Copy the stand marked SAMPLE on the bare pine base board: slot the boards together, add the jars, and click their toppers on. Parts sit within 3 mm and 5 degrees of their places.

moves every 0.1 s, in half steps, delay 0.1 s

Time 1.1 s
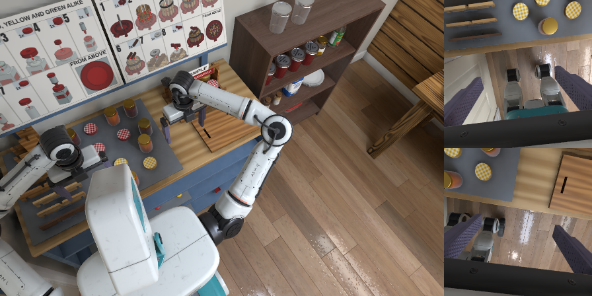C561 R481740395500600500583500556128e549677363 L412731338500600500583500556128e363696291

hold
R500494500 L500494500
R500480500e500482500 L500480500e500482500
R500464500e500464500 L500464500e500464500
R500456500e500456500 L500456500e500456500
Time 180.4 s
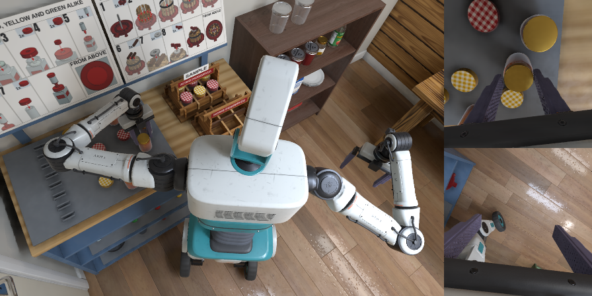C561 R652765370500600500585500447128e656728302 L434789415504600495580500560052e393710354

L500500500500500500497
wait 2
L500500500500500500508
hold
L500500500500500500497
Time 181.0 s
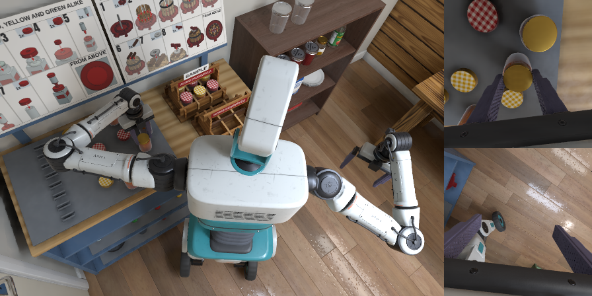C561 R652765370500600500585500447128e656728302 L434789415504600495580500560051e393710354

hold
hold
L500500500500500500508
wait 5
L500480502500500500504
L505458505
L524440515500498500500
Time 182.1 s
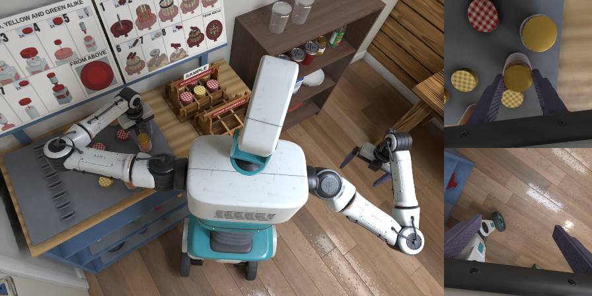C561 R652765370500600500585500447128e656728302 L434786415504600494580500560051e393710354

L545432526500494500500
L562440536500494500500
L569456545500494500500
L575468549500494500500
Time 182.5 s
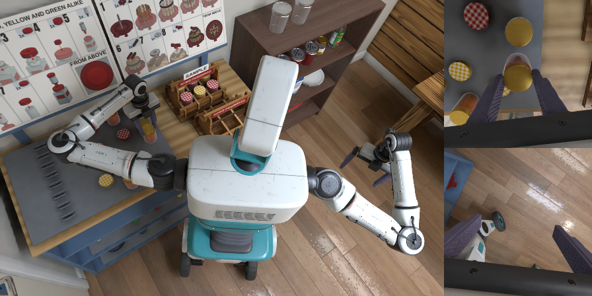C561 R652765370500600500585500447128e656728302 L445773421504600494577501563050e396711368

L579474548500494498500e538500585
L581482546500494498500
L581488548500494500500
L580492550502494500500
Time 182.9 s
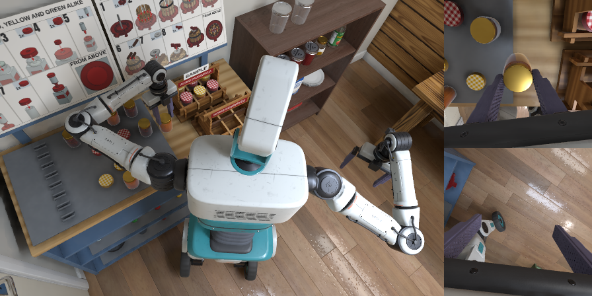C561 R652765370500600500585500447128e656728302 L462769431504600494574501567050e406712387

L582494550502494500500
L580498552502492498500
L580500554502492498500
L578498552500492500500e570494557
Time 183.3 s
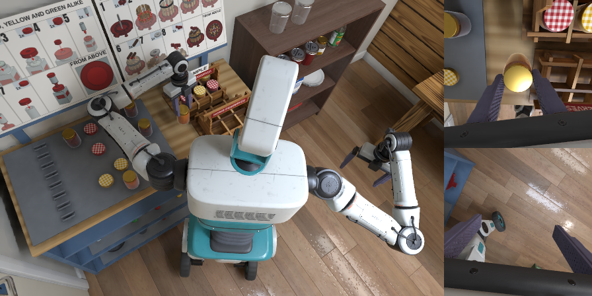C561 R652765370500600500585500447128e656728302 L480768443505600494570501571050e421713402

L578496550502492500500
L580494550502492498500
L581496548502492498500
L581496546502492500500
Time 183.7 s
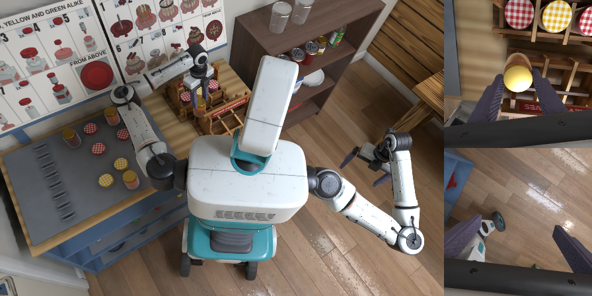C561 R652765370500600500585500447128e656728302 L497768453505600494566501575050e438712413

L581498546502492500500
L581500544502494498500
L582502540502494498500e586488519
L585502533
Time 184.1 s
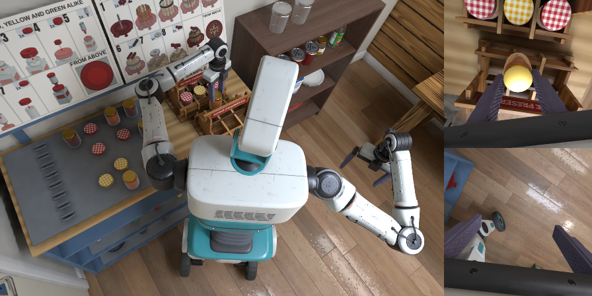C561 R652765370500600500585500447128e656728302 L515768463505600494562501579050e458710418

L586500525
L567502514
L543502507
L524502505
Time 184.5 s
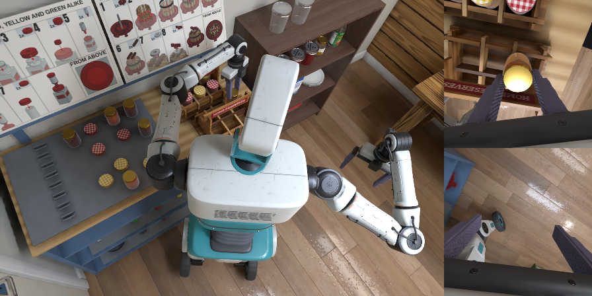C561 R652765370500600500585500447128e656728301 L531769467505600495561501579050e475709419

L516500502
hold
hold
L500498500
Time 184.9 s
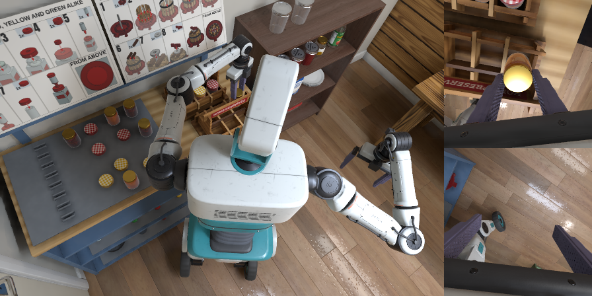C561 R652765370500600500585500447128e656728301 L534769468505600495561500579050e477709419

hold
hold
L504500499
L506500497
L509502495
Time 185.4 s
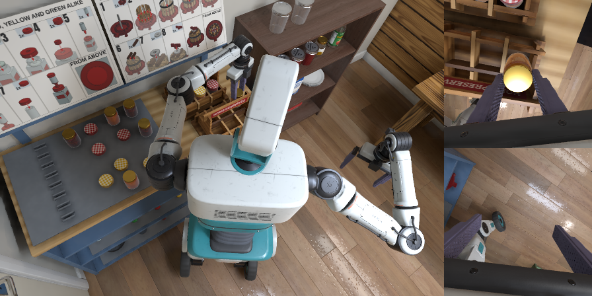C561 R652765370500600500585500447128e656728301 L535769467505600495561500579050e477709419

L504506497
L500508498
L498510500
L500510500
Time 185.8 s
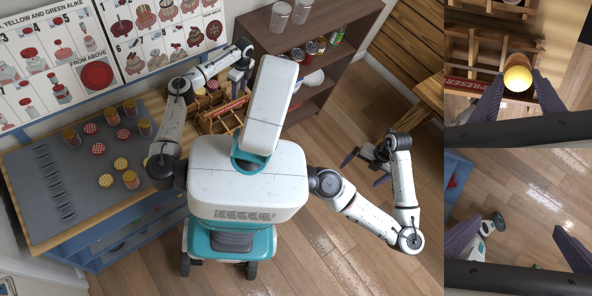C561 R652765370500600500585500447128e656728301 L536771467505600495561500579050e477710419

L500510500
L500510498
L500510498
L500510500
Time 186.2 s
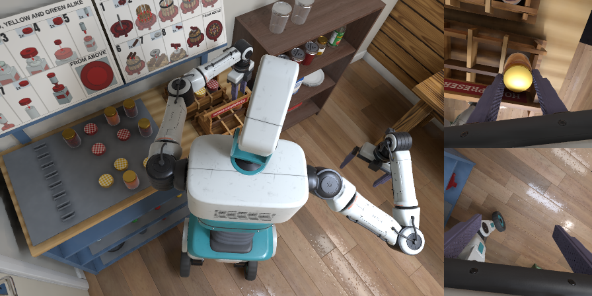C561 R652765370500600500585500447128e656728301 L536774467505600495561500579050e477712419

L500510500
L502510500
L502510500
L500510500
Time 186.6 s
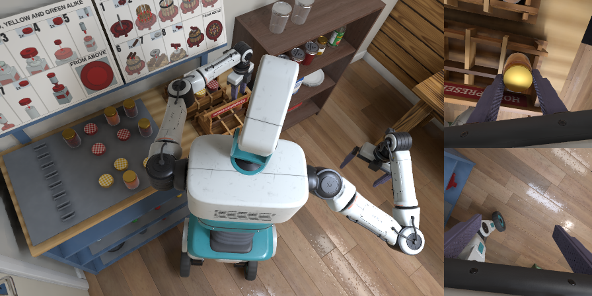C561 R652765370500600500585500447128e656728301 L536777467505600495561500579050e478713419

L500510500
L500510500
L500510500
L500510500
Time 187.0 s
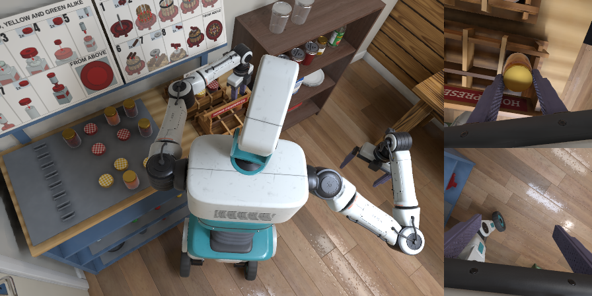C561 R652765370500600500585500447128e656728301 L536779467505600495561500579050e478715419

L500510500
L500510500
L500508500
L500508500
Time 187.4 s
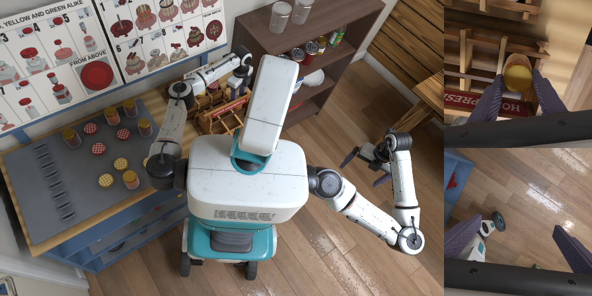C561 R652765370500600500585500447128e656728301 L536782467505600495561500579050e478716418

L500510500
L500510500
L500508500
L500508500
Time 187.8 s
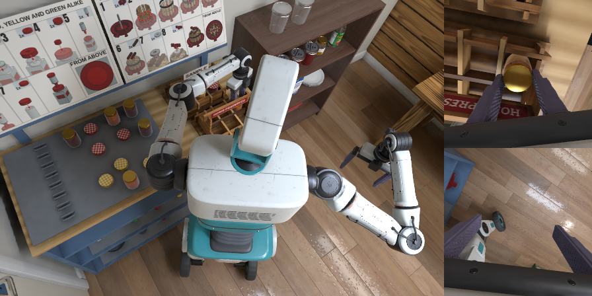C561 R652765370500600500585500447128e656728301 L536784467505600495561500579050e478717418

L500508500
L500506500
L500504500e500496502
L500506500
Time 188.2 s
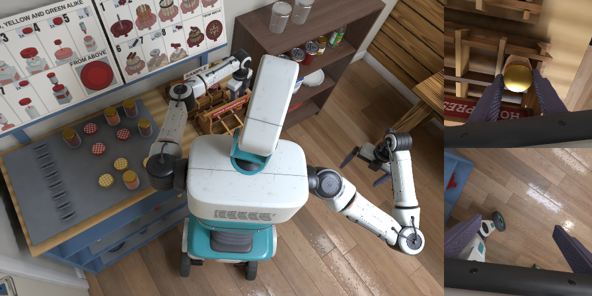C561 R652765370500600500585500447128e656728302 L536786467505600495561500579050e478718418

L500504500
L500502500
L500500500
hold
hold
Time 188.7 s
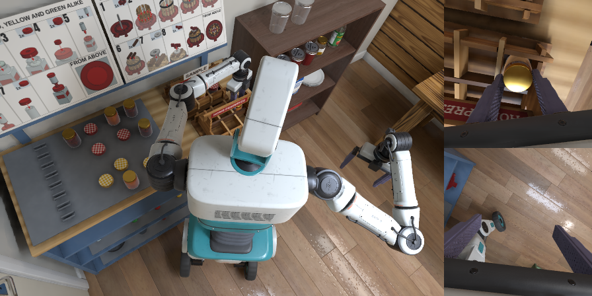C561 R652765370500600500585500447128e656728302 L536787467505600495561500579050e478718418

L500502500500500502514
L500502500500500500507
hold
L500502500500500500500
L500496500
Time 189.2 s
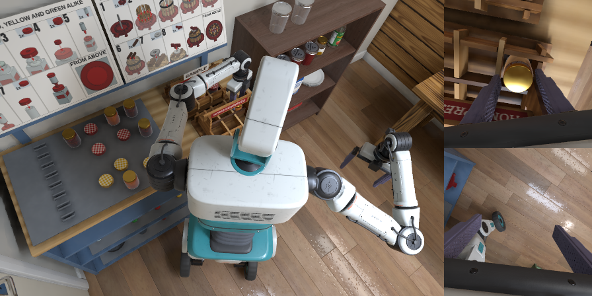C561 R652765370500600500585500447128e656728302 L536787467505600495561500579057e478718418

L498484502
L493472505
L485464508
L481466510
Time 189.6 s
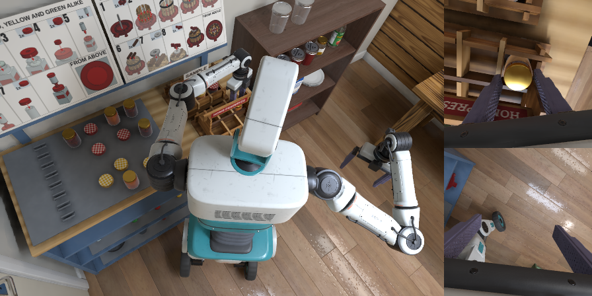C561 R652765370500600500585500447128e656728302 L535783468505600495561501579057e477716419

L487480504
hold
hold
hold
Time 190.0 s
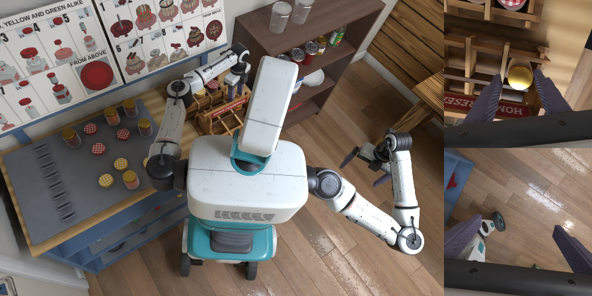C561 R652765370500600500585500447128e656728302 L533779469505600495561501579057e476714419

hold
L480494498500502500500
L456486495502506500500
L431478487502510500500
L414474477500512502504e408488495
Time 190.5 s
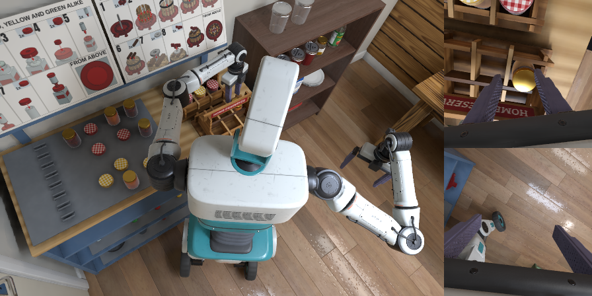C561 R652765370500600500585500447128e656728302 L527777468505600496563500577057e466714419

L407480470500512502500
L406488464500512502500
L406496460500512502500
L409498457500510502500
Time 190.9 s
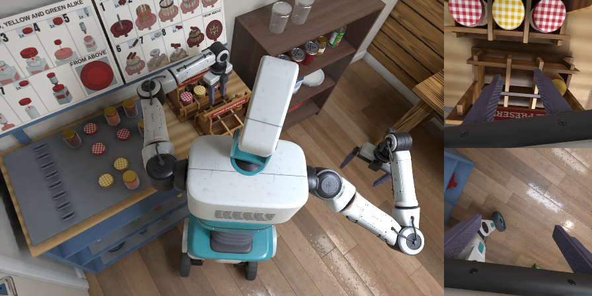C561 R652765370500600500585500447128e656728302 L506773461503600497570500571061e444714415

L413500453500510502500e414498461
L413500451500510502500
L413500451500510502500
L411500455498510502503
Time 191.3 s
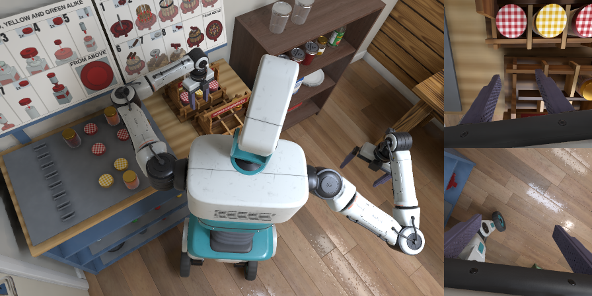C561 R652765370500600500585500447128e656728301 L487773451502600499575499566061e424714405

L409500457498510502500
L408502459500510502500
L406504464500510502500
L405506470500508502500
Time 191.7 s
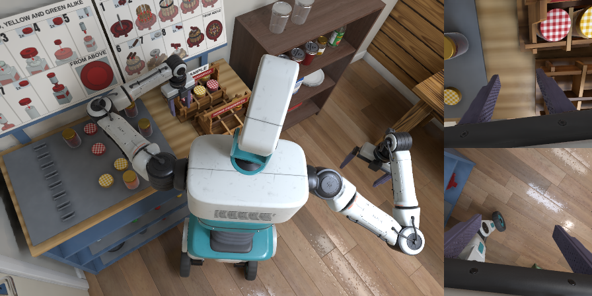C561 R652765370500600500585500447128e656728301 L467773442501600499580500560064e409714390

L404510476500508502500
L404514480500508502500
L404518480500506502500
L410520481502506502500
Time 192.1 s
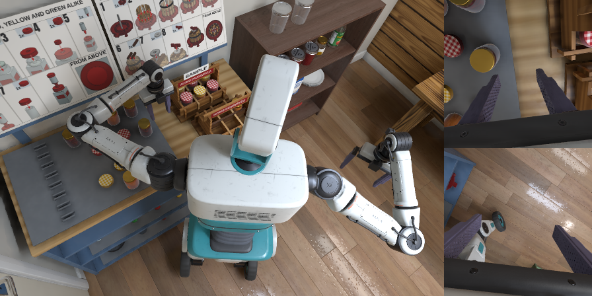C561 R652765370500600500585500447128e656728301 L446776437500600499584500555064e400713375

L429524485
L453526488
L477516493
L492504499
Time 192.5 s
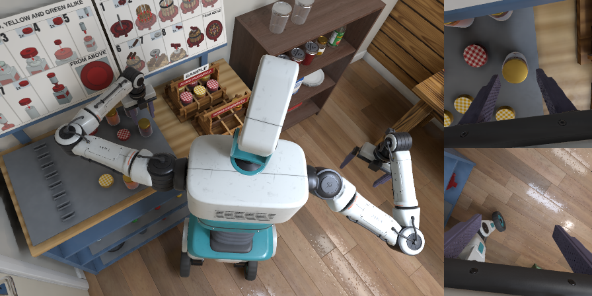C561 R652765370500600500585500447128e656728301 L432781434500600500585500553064e396713367

hold
hold
L502508500
L502516500
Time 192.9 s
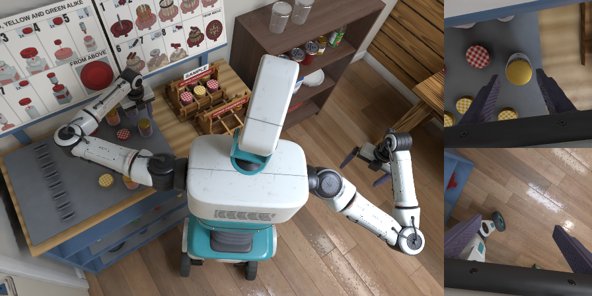C561 R652765370500600500585500447128e656728301 L432782434500600500585500553064e396713368

L502526500
L502532502500500500497
L502528502500500500496
L500520500500500500508
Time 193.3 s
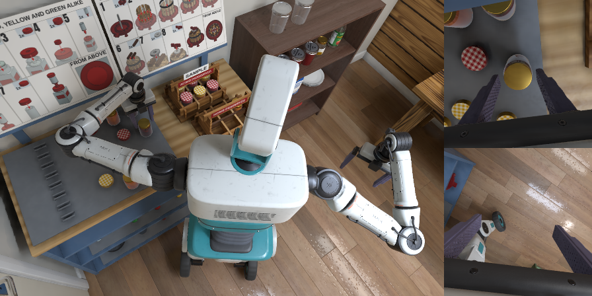C561 R652765370500600500585500447128e656728301 L432788434499600500585500553064e397714368

L500510500
hold
L500500500
L500500500500500500497
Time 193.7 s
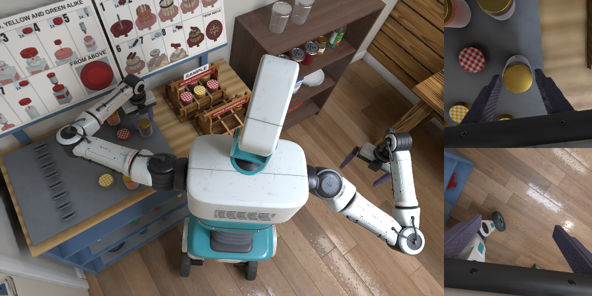C561 R652765370500600500585500447128e656728301 L432789434499600500585500553062e397715368

hold
hold
hold
L500500500500500500497
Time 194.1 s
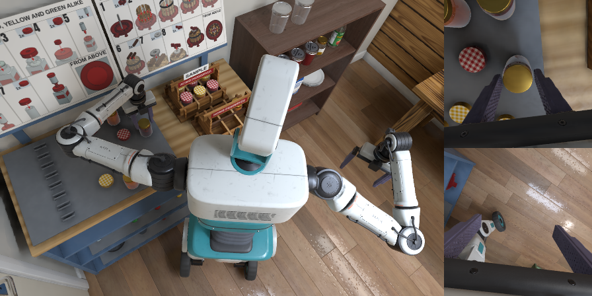C561 R652765370500600500585500447128e656728301 L432789434499600500585500553057e397715368

hold
L500500500500500500497
hold
L500500500500500500497
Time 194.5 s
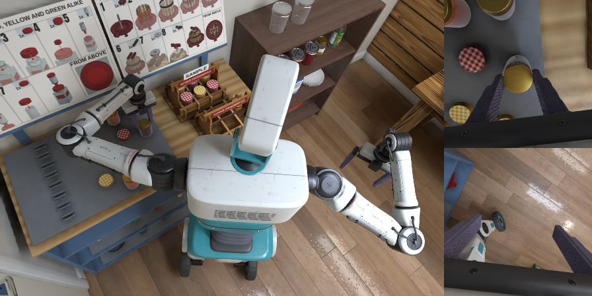C561 R652765370500600500585500447128e656728301 L432789434499600500585500553051e397715368

hold
hold
hold
L504480497500500500494e498488500
L513460494
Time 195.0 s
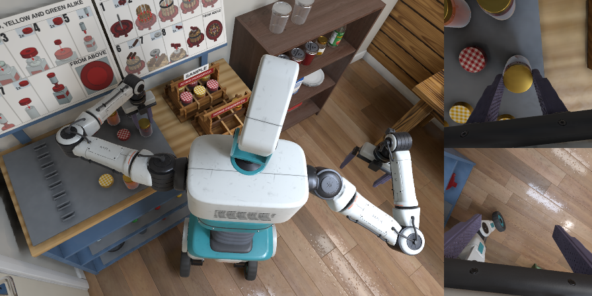C561 R652765370500600500585500447128e656728301 L432788434500600500585500553050e397714368

L531444494
L553438492
L569444496
L581454500
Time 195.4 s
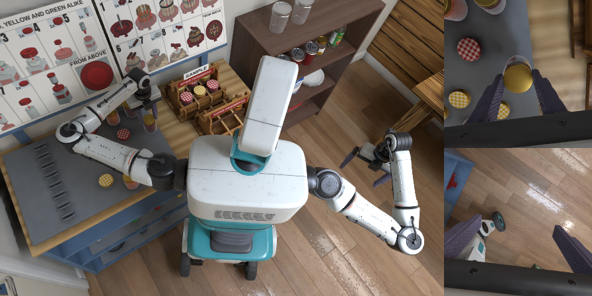C561 R652764370500600500585500447128e656728302 L443776433499600500585500553050e398712372

L586464505
L587472511500498498500
L586480521e540496565
L587486529
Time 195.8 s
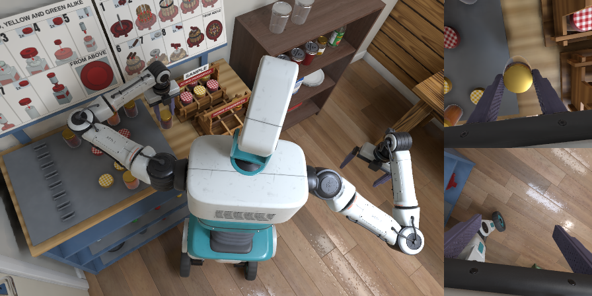C561 R652764370500600500585500447128e656728302 L464769436500600500584500554050e406711386

L586492535
L581496542
L579496546
L579496546e569494559
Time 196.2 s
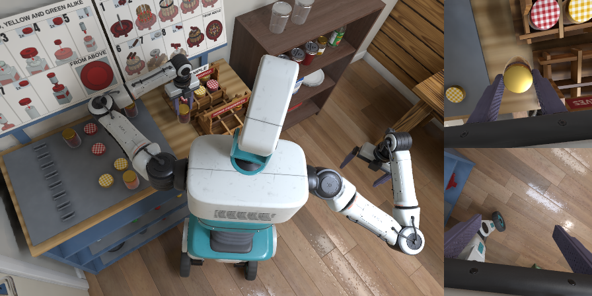C561 R652765370500600500585500447128e656728301 L480768444500600500584501554050e420712401

L581496546
L583496544
L586498539
L586502535
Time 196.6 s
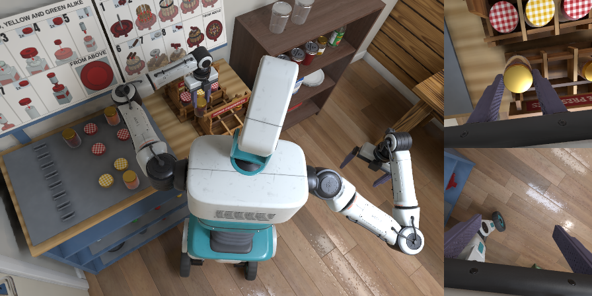C561 R652765370500600500585500447128e656728302 L498768453500600499584501554050e437711412

L587504529
L586504523e579494526
L567504514
L541504507
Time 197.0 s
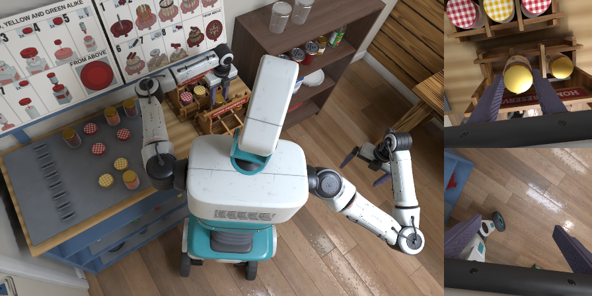C561 R652765370500600500585500447128e656727301 L516769458499600500584501554050e454710418

L522502503
L514500502
hold
L502498500
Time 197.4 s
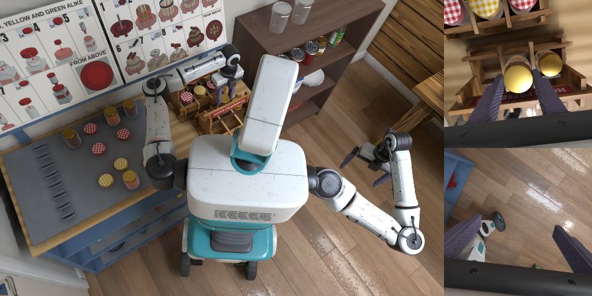C561 R652765370500600500585500447128e656728301 L520770458500600500584500554050e457711418

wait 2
L500498498
L500500496
L502502496
L502506496
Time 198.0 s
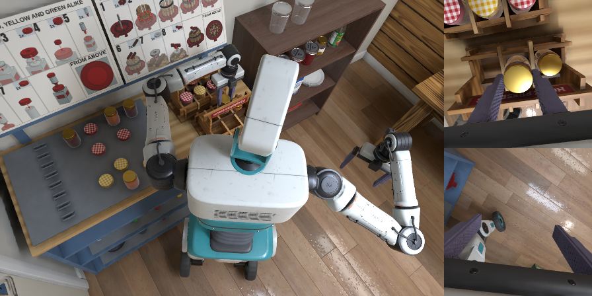C561 R652765370500600500585500447128e656728301 L520770458500600500584500554050e457711418

L500508498
L500510500
L500510500
L500510500
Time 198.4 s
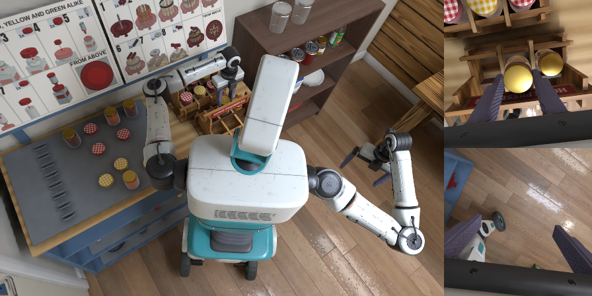C561 R652765370500600500585500447128e656728301 L520772458500600500584500554050e457712418

L500508500
L498508500
L498510500
L500510500
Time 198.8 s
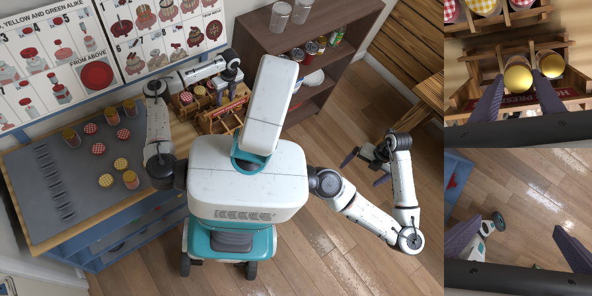C561 R652765370500600500585500447128e656728301 L520775458500600500584500554050e456714418

L500510498
L500510498
L500510500
L500508500
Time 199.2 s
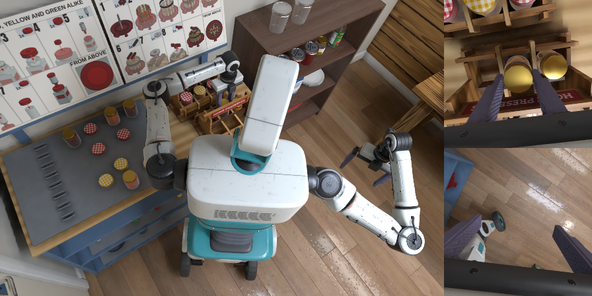C561 R652765370500600500585500447128e656728301 L520777458500600500584500554050e456715418

L502510500
L500510500
L500510500
L500508500
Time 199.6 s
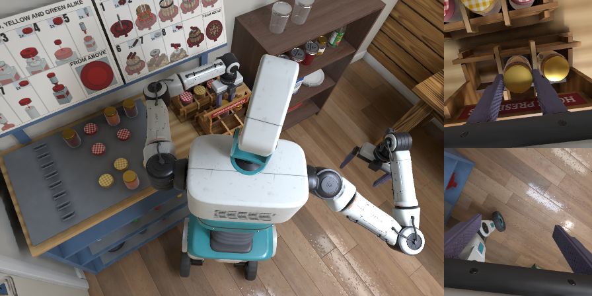C561 R652765370500600500585500447128e656728301 L520780458500600500584500554050e456716418

L500508498
L500510498
L500510500
L500508500
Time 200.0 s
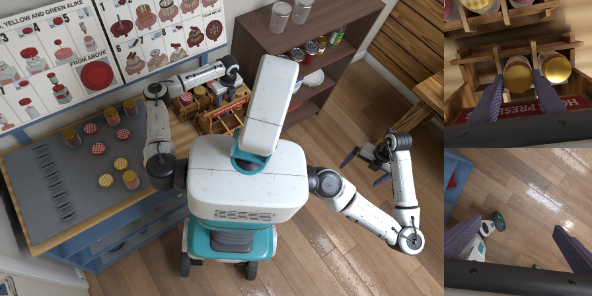C561 R652765370500600500585500447128e656728301 L520782457500600500584500554050e456718418

L500508500
L500510500e498498500
L498510500
L498506500
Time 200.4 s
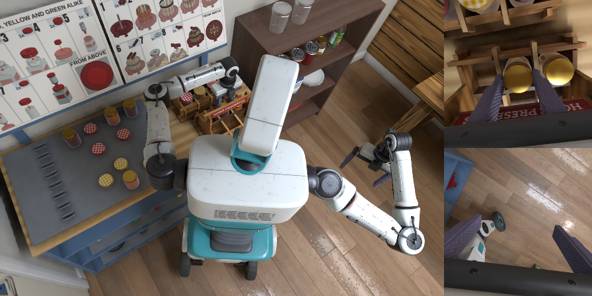C561 R652765370500600500585500447128e656728301 L520785458500600500584500554050e456718418

L500506500
L500506500
L502506498
L500504498
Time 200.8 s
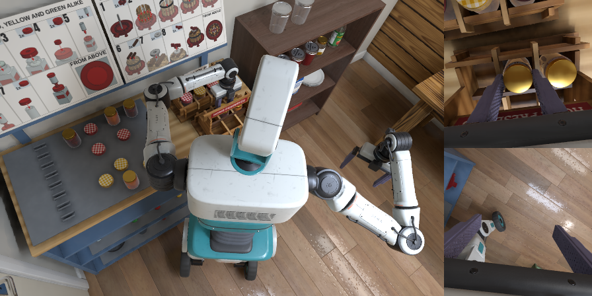C561 R652765370500600500585500447128e656728302 L520787458500600500584500554050e456719417

L500504500
L500502500
hold
hold
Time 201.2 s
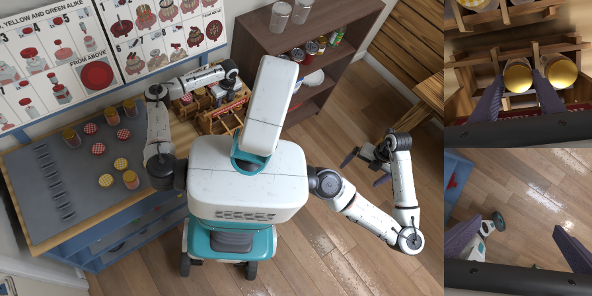C561 R652765370500600500585500447128e656728302 L520787457500600500584500554050e456719417

L500498500
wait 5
L500500500500500500515
L500500500500500500507
hold
hold
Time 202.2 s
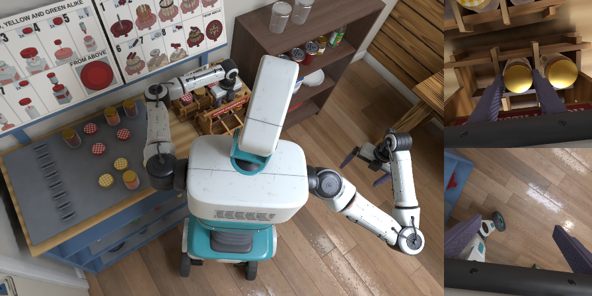C561 R652765370500600500585500447128e656728302 L520787457500600500584500554057e456719417

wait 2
L500494500
L500484502
L494472503
L483466506
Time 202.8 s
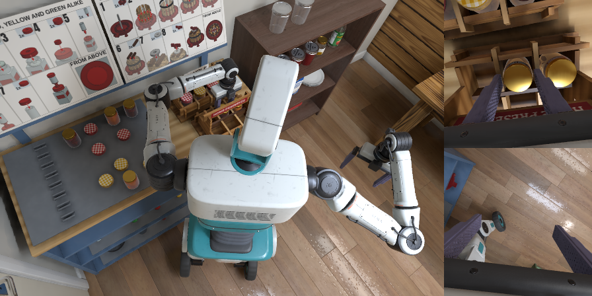C561 R652765370500600500585500447128e656728301 L520785458500600500584500554057e456717418

L483472508
L491486505
hold
hold
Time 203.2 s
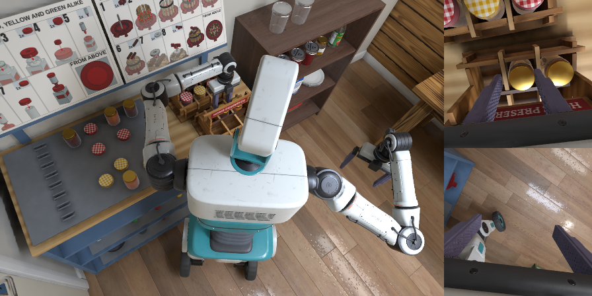C561 R652765370500600500585500447128e656728301 L517780459500600500584500554057e454716417

L480494496498500498500
L457486493496498498500
L431480487494496497500
L416478480495496495504
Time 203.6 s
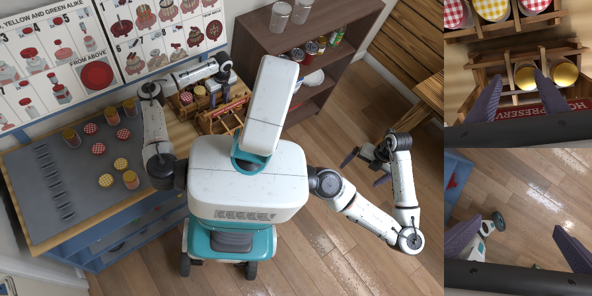C561 R652765370500600500585500447128e656728301 L511778458501600498584500555057e446715415

L414484463495498495500e414494465
L418492450492498497503
L420496444492498497500
L419498442494498497500
